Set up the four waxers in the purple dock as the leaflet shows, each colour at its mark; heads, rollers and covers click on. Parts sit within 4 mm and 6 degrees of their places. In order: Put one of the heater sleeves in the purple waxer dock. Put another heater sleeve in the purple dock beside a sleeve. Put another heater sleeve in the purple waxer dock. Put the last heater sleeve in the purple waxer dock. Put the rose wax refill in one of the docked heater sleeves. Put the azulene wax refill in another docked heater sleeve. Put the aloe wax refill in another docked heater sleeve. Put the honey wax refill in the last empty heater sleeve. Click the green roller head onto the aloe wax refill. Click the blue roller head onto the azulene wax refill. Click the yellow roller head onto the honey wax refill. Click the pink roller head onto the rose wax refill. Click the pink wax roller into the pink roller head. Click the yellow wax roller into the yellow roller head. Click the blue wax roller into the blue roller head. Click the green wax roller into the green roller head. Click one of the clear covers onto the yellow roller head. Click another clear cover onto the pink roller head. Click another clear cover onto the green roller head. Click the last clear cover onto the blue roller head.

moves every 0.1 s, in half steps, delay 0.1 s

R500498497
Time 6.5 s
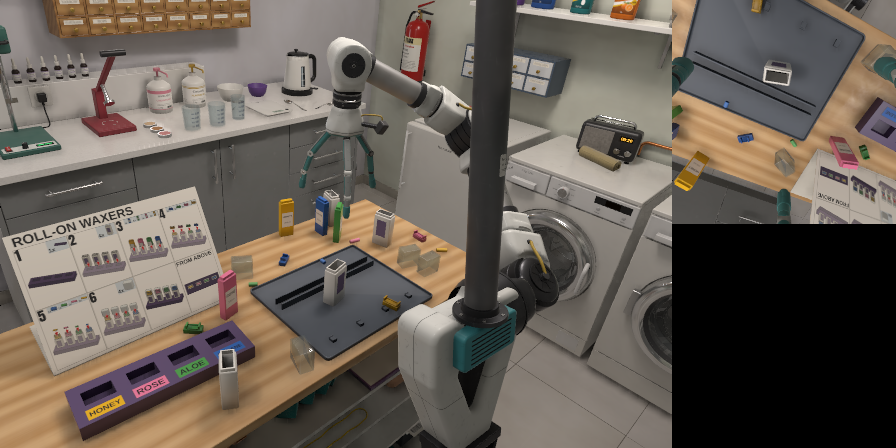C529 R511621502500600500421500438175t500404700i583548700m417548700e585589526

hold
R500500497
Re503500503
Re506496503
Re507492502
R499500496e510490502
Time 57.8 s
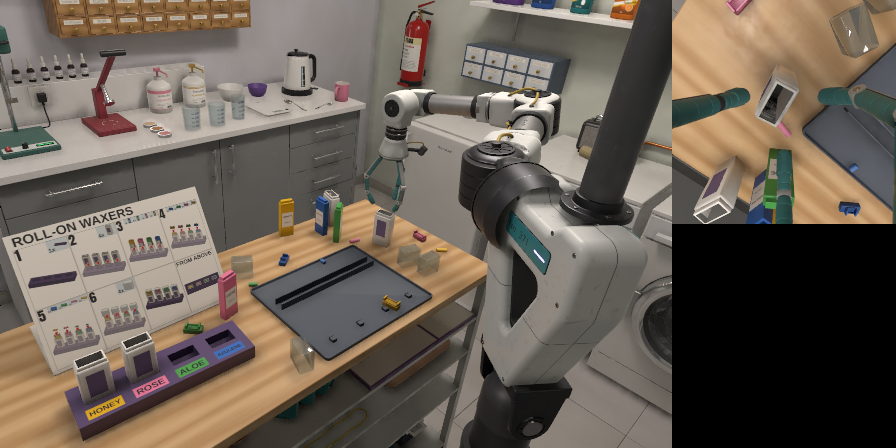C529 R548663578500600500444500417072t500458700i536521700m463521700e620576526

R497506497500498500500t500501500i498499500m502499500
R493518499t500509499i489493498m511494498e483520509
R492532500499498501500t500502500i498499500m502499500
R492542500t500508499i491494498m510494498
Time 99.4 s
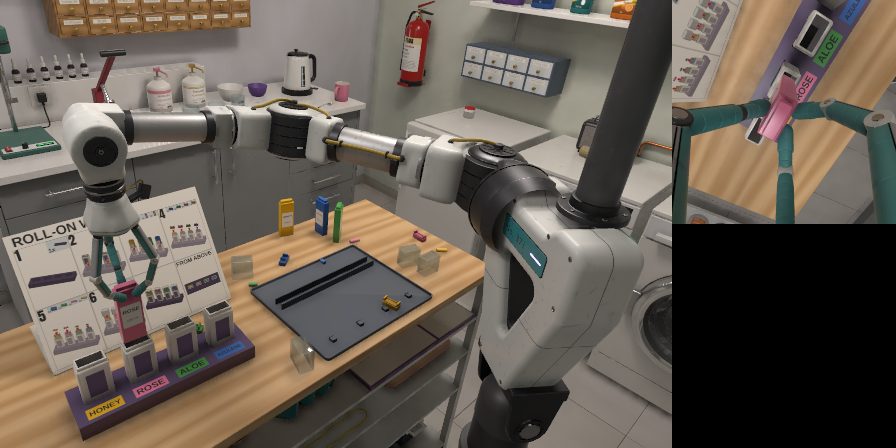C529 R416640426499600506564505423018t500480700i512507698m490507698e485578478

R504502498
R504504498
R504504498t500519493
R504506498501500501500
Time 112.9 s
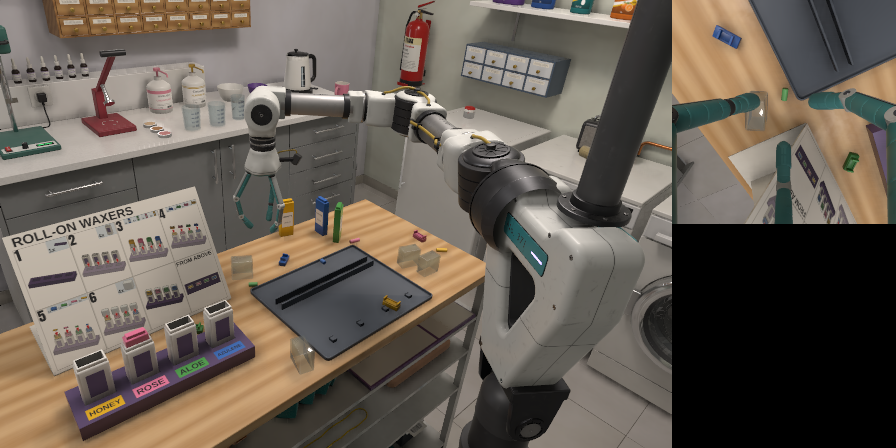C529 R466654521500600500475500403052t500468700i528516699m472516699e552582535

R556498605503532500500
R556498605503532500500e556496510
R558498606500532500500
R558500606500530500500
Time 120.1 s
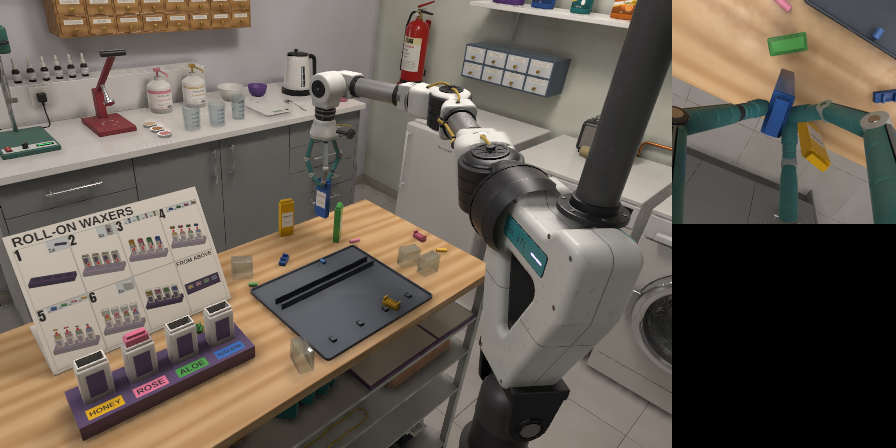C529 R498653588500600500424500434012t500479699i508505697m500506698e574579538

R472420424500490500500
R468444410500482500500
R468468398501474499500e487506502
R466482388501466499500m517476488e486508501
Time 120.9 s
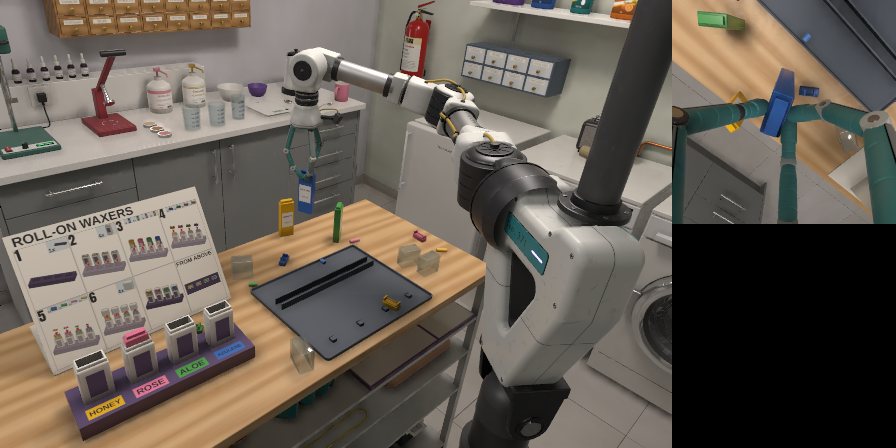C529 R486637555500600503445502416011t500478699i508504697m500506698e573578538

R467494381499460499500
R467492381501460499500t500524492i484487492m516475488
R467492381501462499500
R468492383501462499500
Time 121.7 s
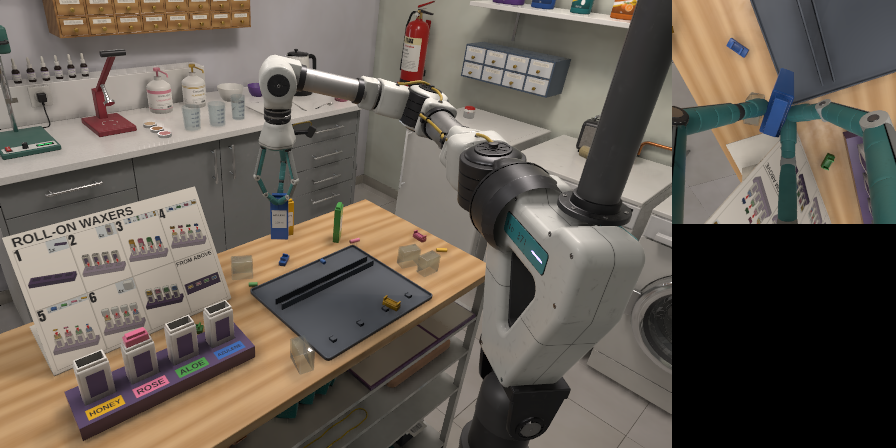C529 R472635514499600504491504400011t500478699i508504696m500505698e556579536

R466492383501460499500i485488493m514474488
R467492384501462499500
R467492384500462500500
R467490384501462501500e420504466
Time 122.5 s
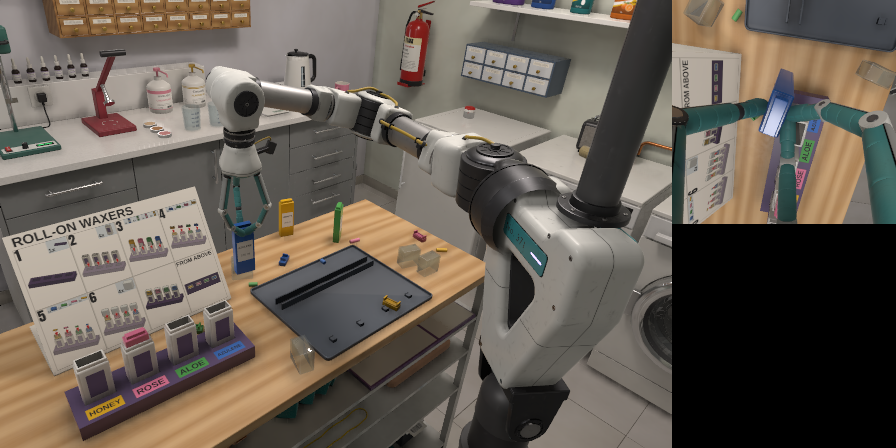C529 R458633473498600506539507408011t500477699i507504697m499505698e525582524

R469514418
R474518436500494500500
R481514453i487488494
R488510468
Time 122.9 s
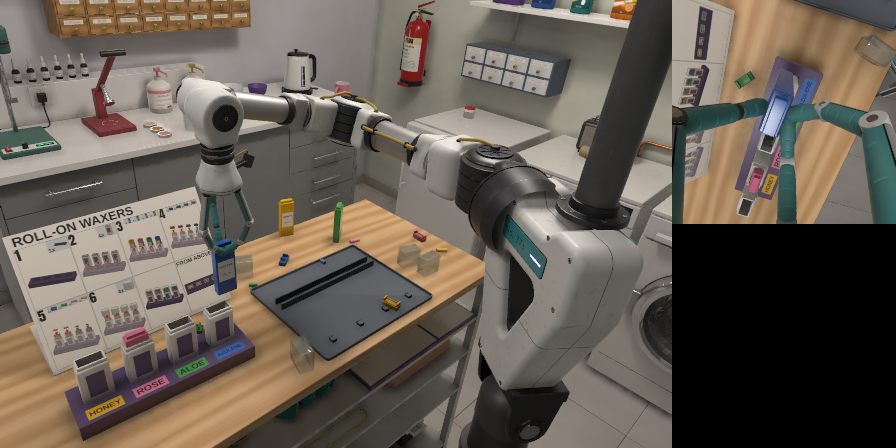C529 R452636457498600506549507413011t500477699i507503697m499505698e512583515

R493506481
R497502489500500503500
R498500493
hold
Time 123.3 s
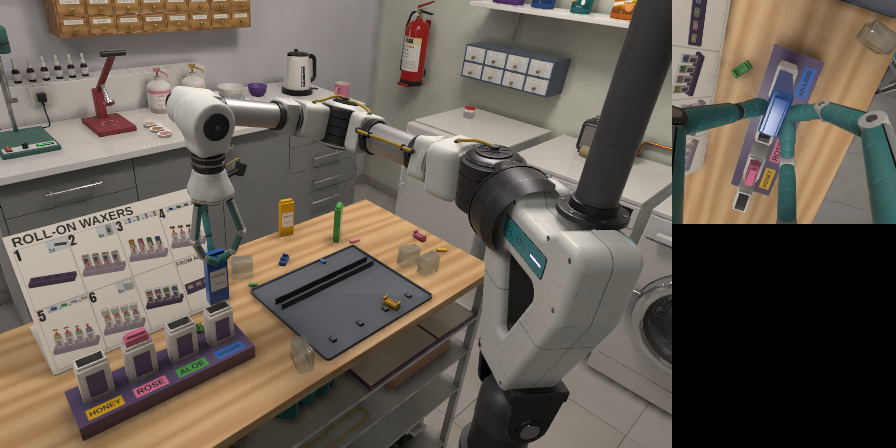C529 R450638453497600506549506413011t500477699i507503697m499505698e509584513

hold
Rt500526491i488487493
hold
hold
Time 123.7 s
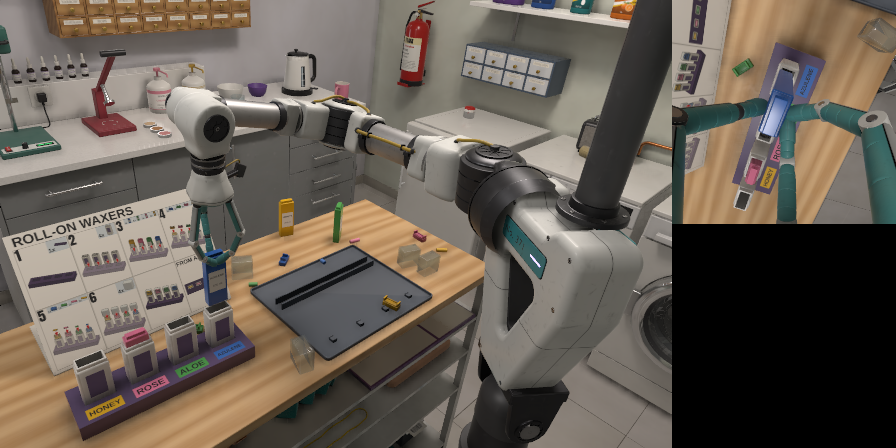C529 R449638452497600506549507413011t500477699i508503697m499504698e509584512

Rm512474489
hold
R504496498
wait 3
R503502500
R503506500499498499500
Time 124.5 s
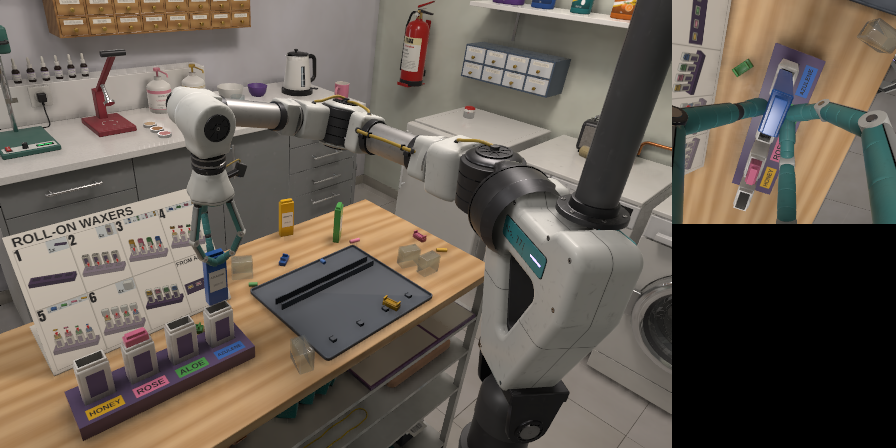C529 R449638453497600506549507413011t500477699i508503697m499504698e509584513

R503510500497498497500i489486493m512475489
R503508497
R503506497497498500500
R503504497
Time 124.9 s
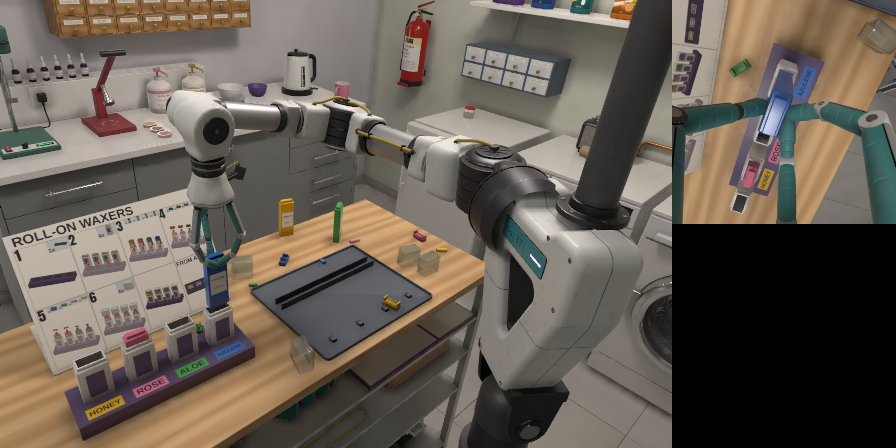C529 R450640453498600505550505413011t500477699i508503697m499504698e510585513

R503502497
R503500497499500499500
hold
hold
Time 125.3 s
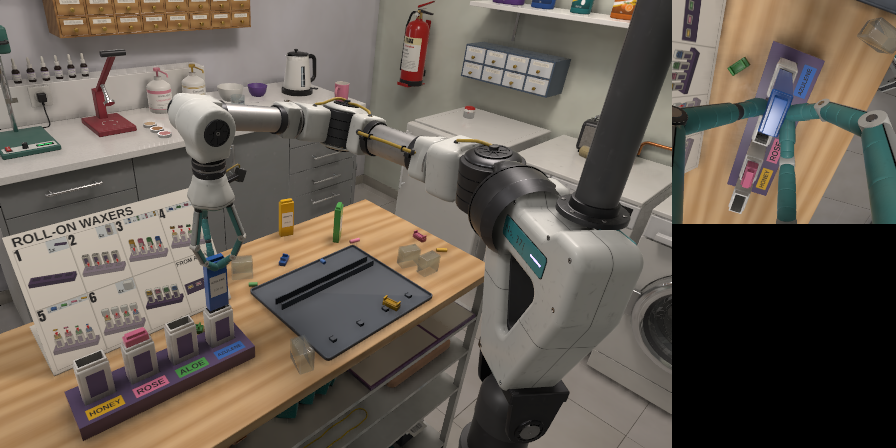C529 R449641453498600504550504414011t500477699i508503697m499504698e510585513

hold
hold
R503498497501500501500i490486494m511476490
R503500497
R503502497
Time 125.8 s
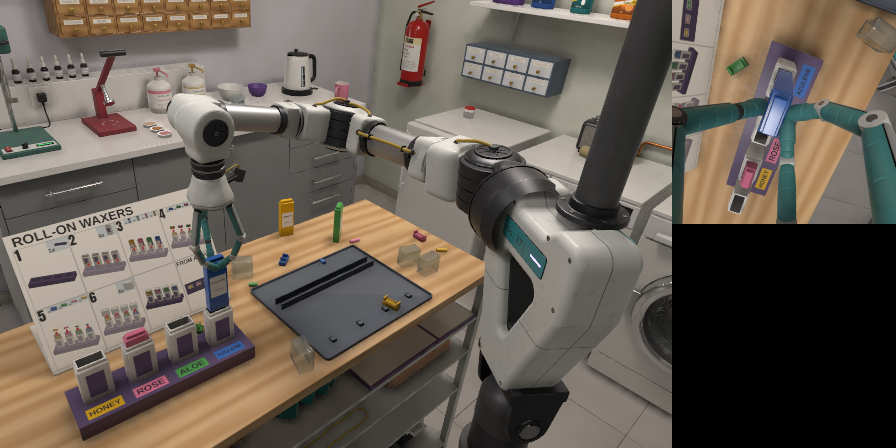C529 R449641452498600503550504414011t500477699i508503697m499504698e510585513

R503504497
R501504499
R503504500
R504504498
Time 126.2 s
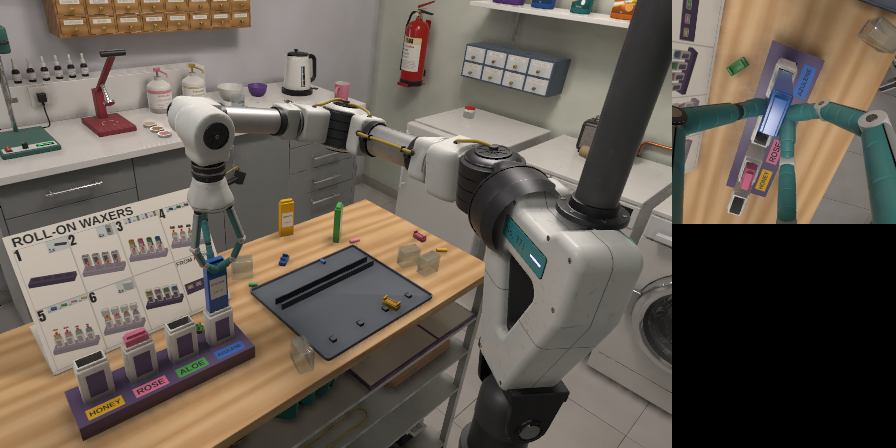C529 R449642452498600504550504414011t500477699i508503697m499504698e510586513

R504506498
R503506497
R501508499i490485494
R503510497
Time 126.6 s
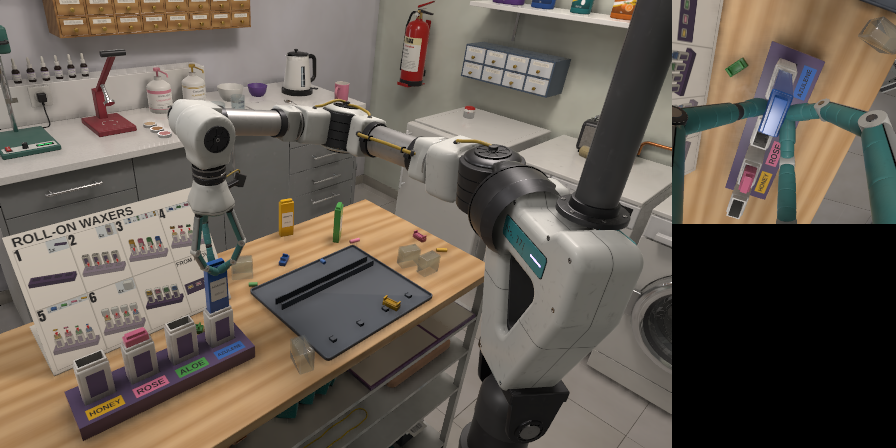C529 R450644452498600504550504414011t500477699i508503697m499504698e510586513

R503510497
R503510497
R503510497
R504512498
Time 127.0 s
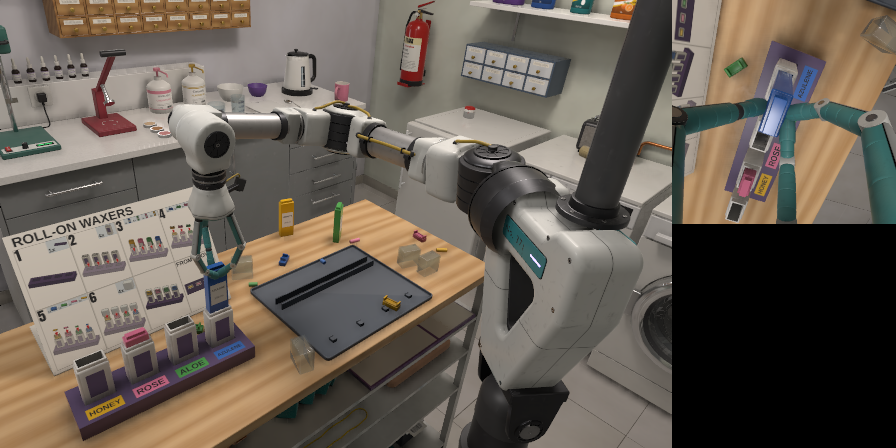C529 R449646452498600504550504414011t500477699i508503697m499504698e510587514

R504512498
R501510499m510477491
R501510499
R503510497
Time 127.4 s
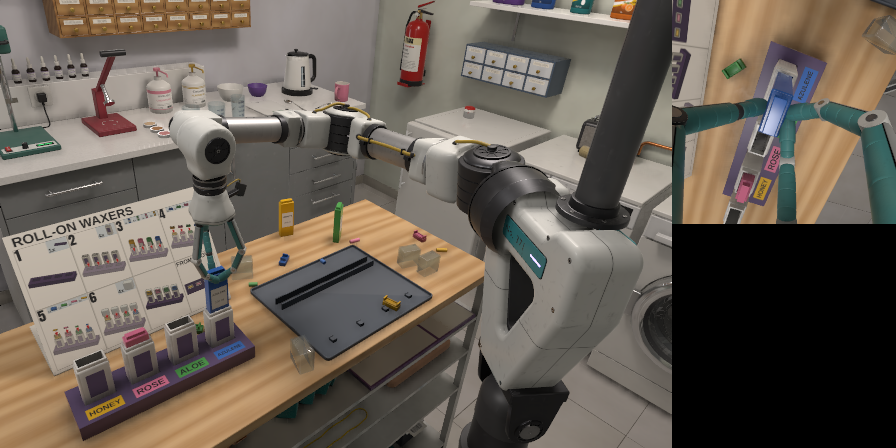C529 R449649453498600504550504414011t500477699i508503697m499504698e511588514

R503510497
R504510498
R504510498
R504510498
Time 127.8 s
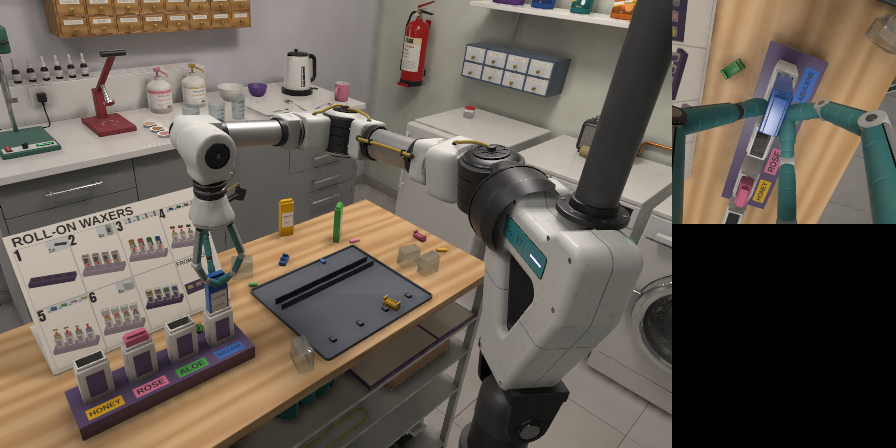C529 R449651452498600504550504414011t500477699i508503697m500504698e511589514

R501510499
R501510499
R501510499
R503510497
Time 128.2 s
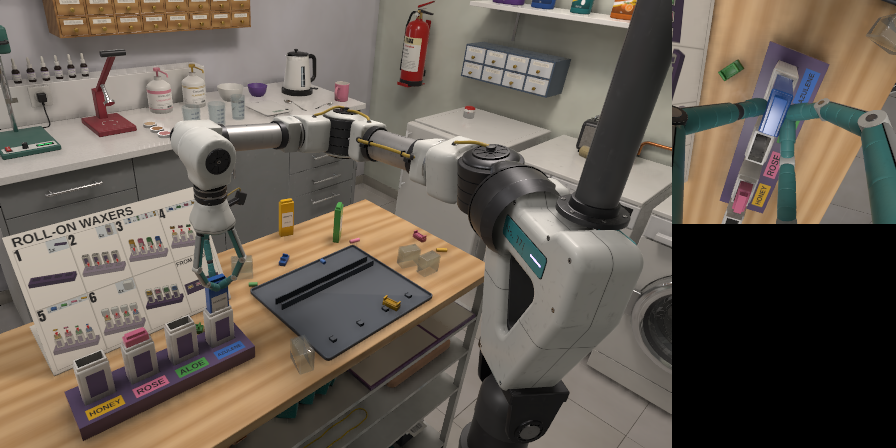C529 R449654453498600504550504414011t500477699i508503697m500504698e511590514

R503510497
R503510497
R503510497
R504510498
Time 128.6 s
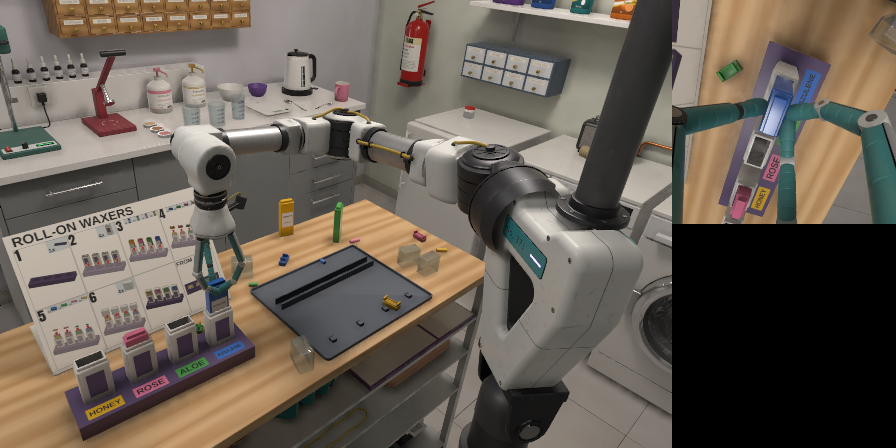C529 R449656452498600504550504414011t500477699i508503697m500504698e511591514

R504510498
R503510497
R501510499
R501510499
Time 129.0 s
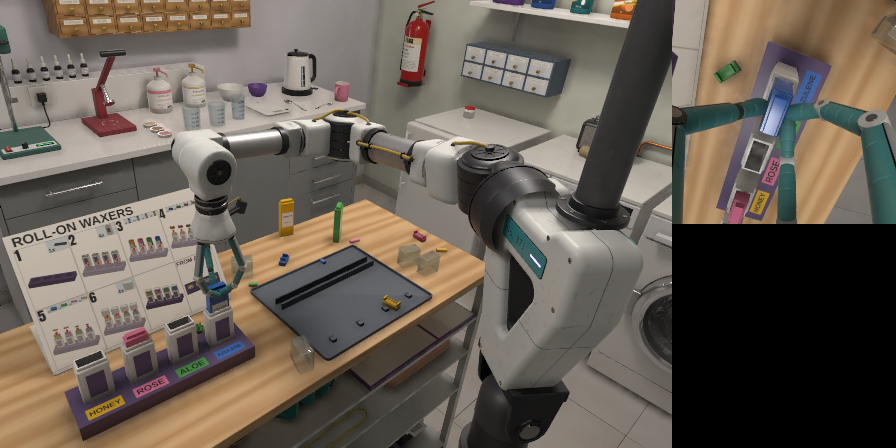C529 R450659452498600504550504414011t500477699i508503697m500504698e512591514

R503510500
R504510498
R503510497
R503512497
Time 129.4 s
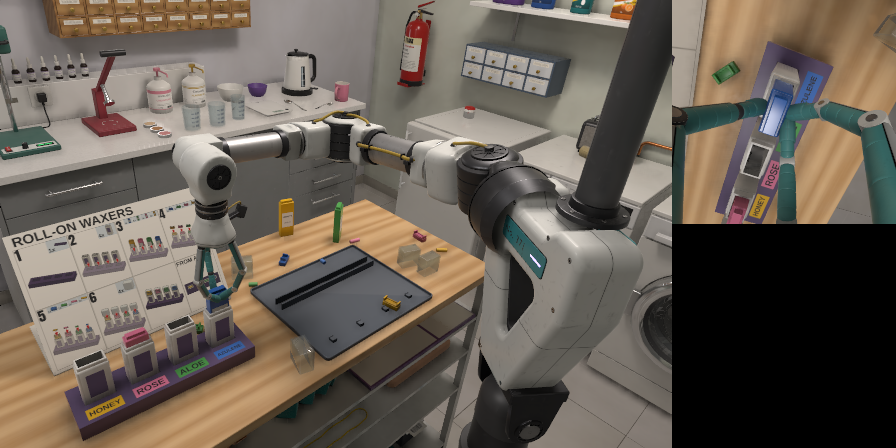C529 R449661453498600504550504414011t500477699i508503697m499504698e512592514

R503512497
R503510497
R503510497
R503510497
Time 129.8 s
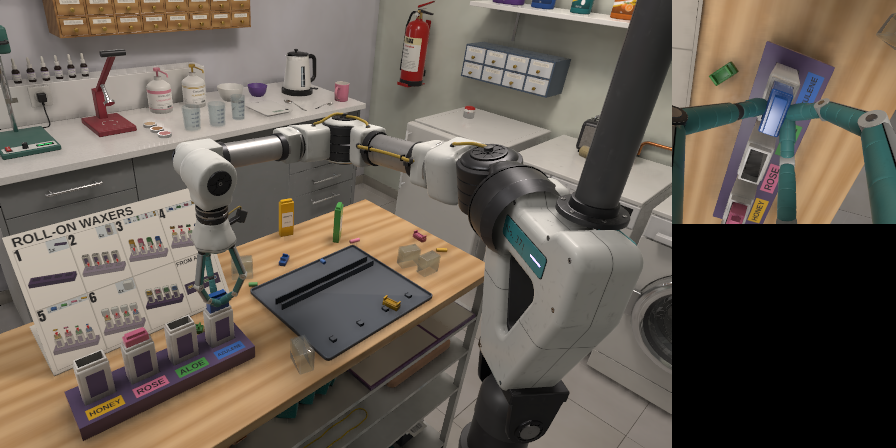C529 R449664452498600504550504414011t500477699i508503697m500504698e512593514

R504510498
R503510500i489484493m509477491
R503510500
R501512499
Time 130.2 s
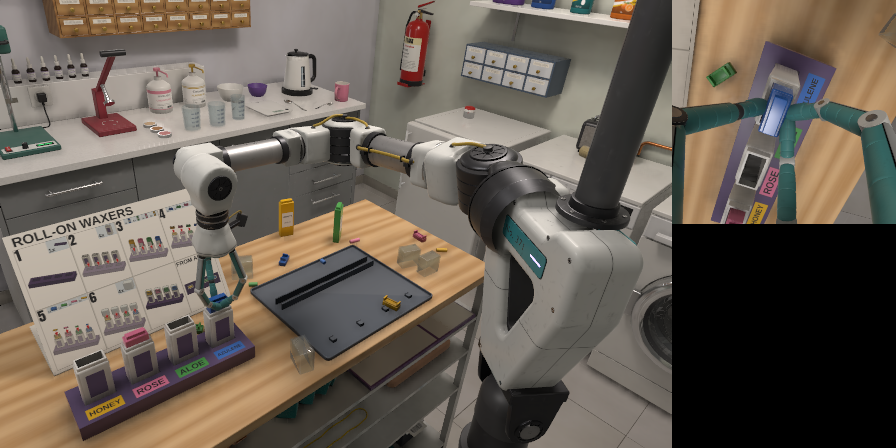C529 R450666452498600504550504414011t500477699i508503697m499504698e512594514

R503512497
hold
R503496500
hold
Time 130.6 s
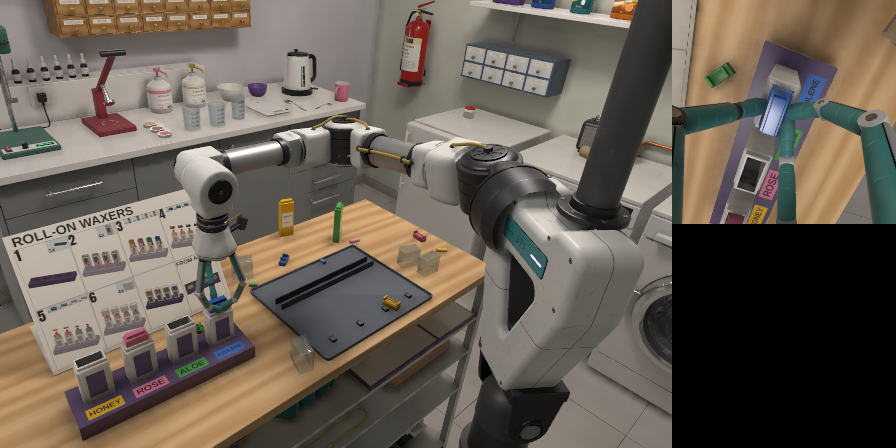C529 R449668452498600504550504414011t500476699i508502697m500504698e512595514

hold
hold
hold
hold
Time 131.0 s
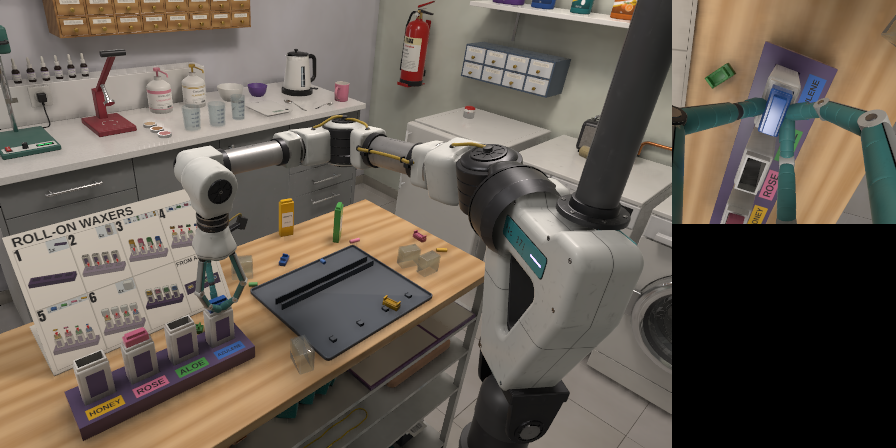C529 R449668453498600504550504414011t500476699i508502697m500504698e512595514

R503498497t500516495i494492496m506491496
Rt500501500i499499500m500499500
Rt500499500i501500500m499500500
Rt500498500i501500500m498500500
Rt500499500i502501500m498501500
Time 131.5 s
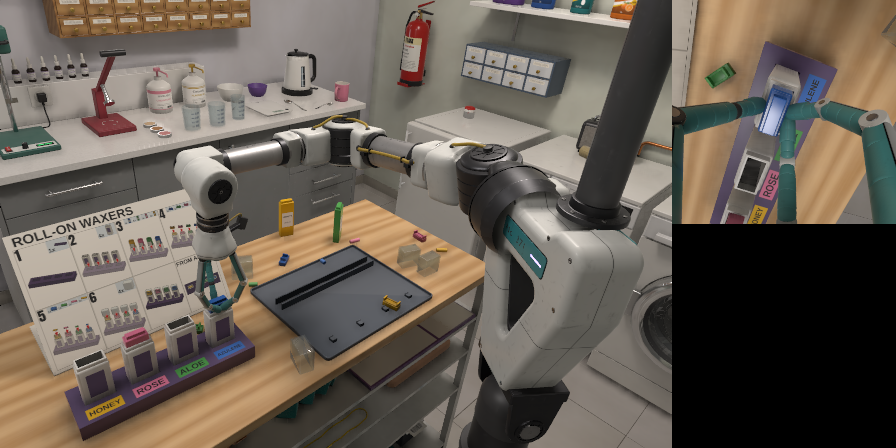C529 R450668452498600504550504414014t500474699i509503697m499505698e512595514

Rt500498500i502501500m497501500
Rt500492500i511507501m487505501
Rt500487500i515510502m474511501
Rt500491500i513510501m469514500
Rt500498500i507506501m472513500
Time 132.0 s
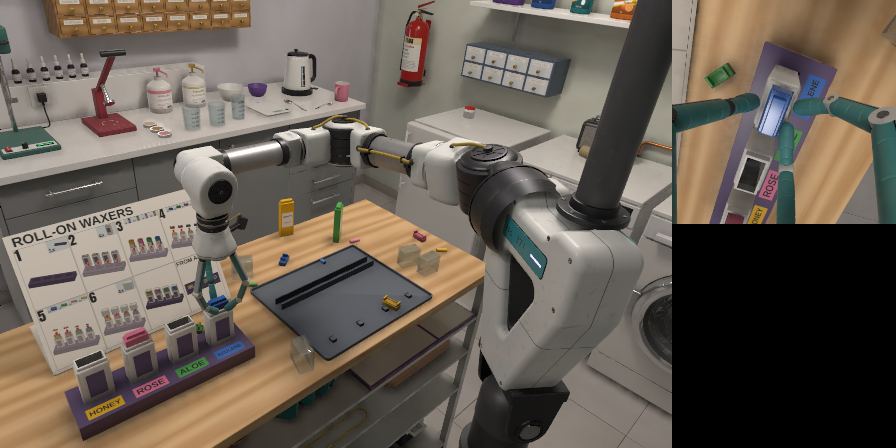C529 R450668452498600504550504414035t500465699i519509698m488509698e512595514

Rt500503500m492504500
Rt500504500m505497501
Rt500504500i501501500m509495501
Rt500504500
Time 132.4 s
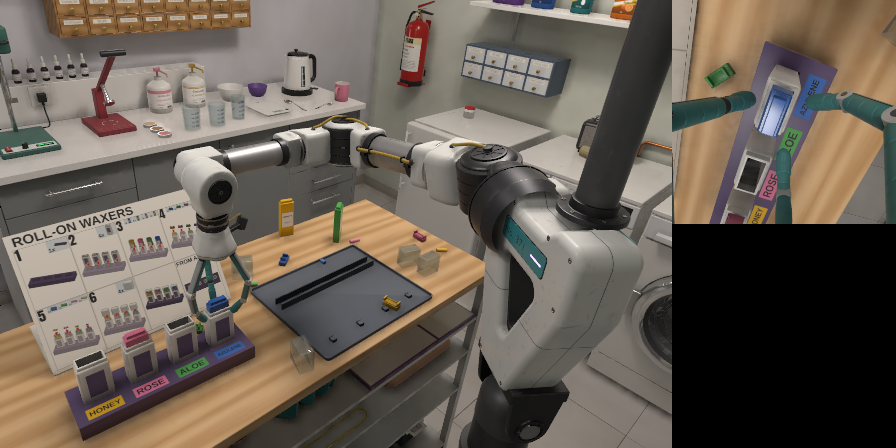C529 R449668452498600504550504414057t500464699i526515699m467519699e512595514

hold
Rm501500500
R503488500
R503468500
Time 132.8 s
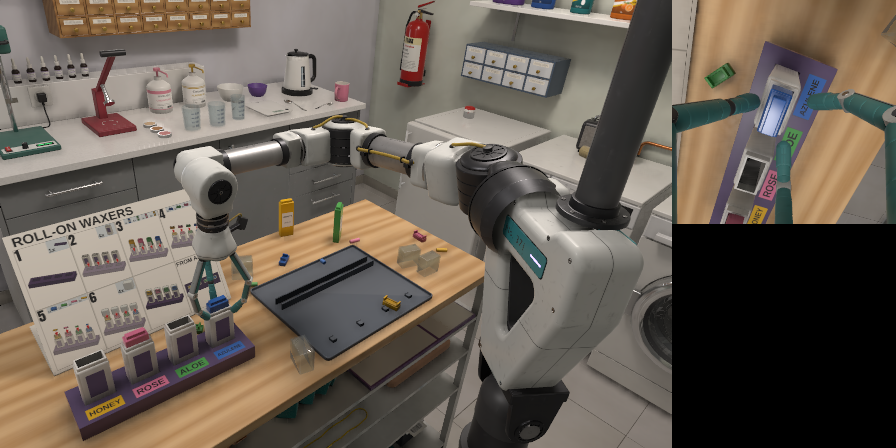C529 R450668452498600504550504414051t500468699i527516699m472516699e512595514

R509446511499498499500
R520432532497494497500
R534436561496488496500i501500500m499500500
R545452584494484497500
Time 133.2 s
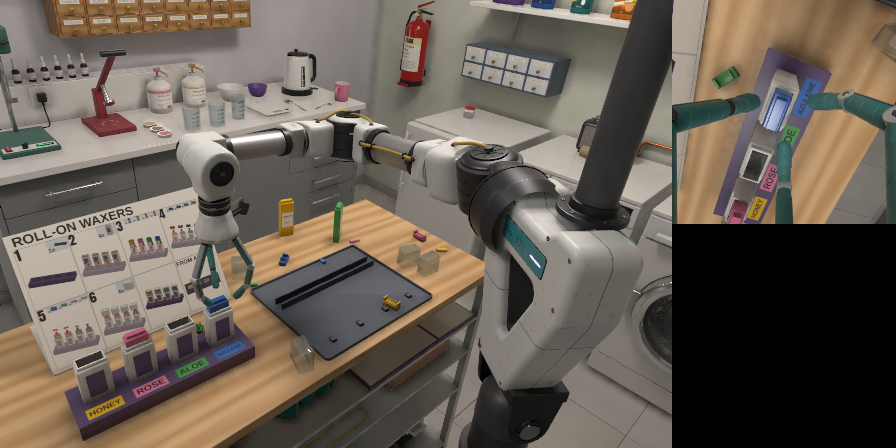C529 R451659456499600503552503415051t500468699i527516699m472516699e514592516

R553474599497480497500
R556488605499478499500
R555496606500478500500
R555498606500478500500
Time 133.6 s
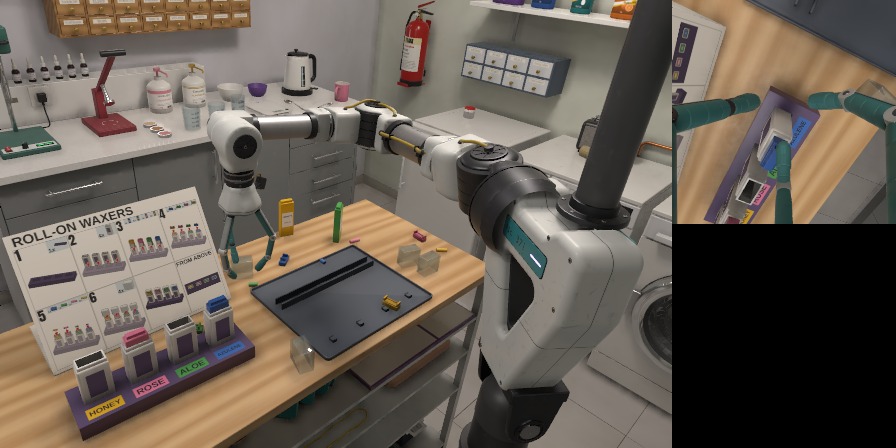C529 R460654474499600500563501422052t500468699i528516699m472516699e529588526

R555498606500478500500
R557498608501478499500
R557498608501478499500
R558498609501478499500
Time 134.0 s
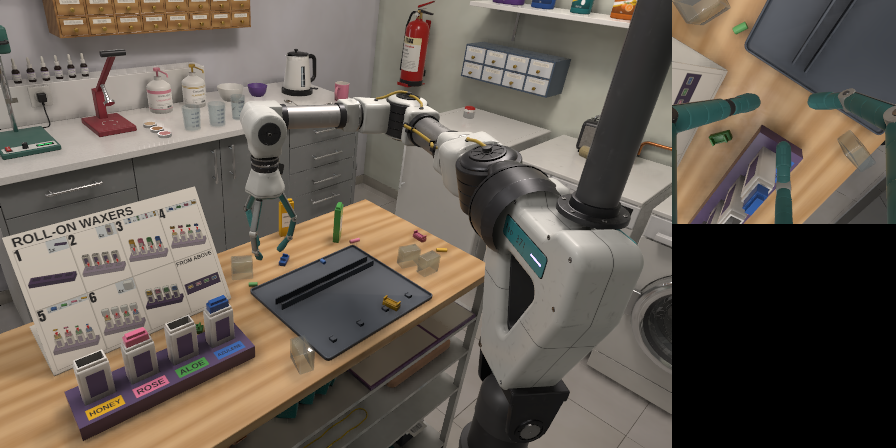C529 R470655494499600500573500431052t500468699i528516699m472516699e547584534

R558498609500478500500
R557498608500478500500
R555498609500478500500e587480508
R555498609500478500500
